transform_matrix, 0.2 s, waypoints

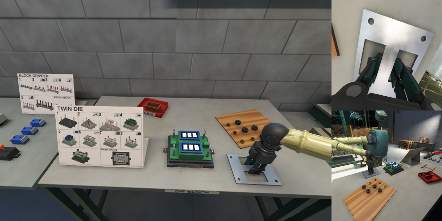R 507 -427 19, 0 0 -100, -100 6 0, 33. Base. Camera 137 -2 659, 79 -1 -62, -1 -100 0
matrix: -0.060 -0.998 -0.001 0.507 -0.998 0.060 -0.004 -0.427 0.004 0.001 -1.000 0.019; gripper: 0.033
base: 0.000 0.000 0.000

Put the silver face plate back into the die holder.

matrix: -0.060 -0.998 0.000 0.507 -0.998 0.060 -0.003 -0.427 0.003 0.000 -1.000 0.026; gripper: 0.015
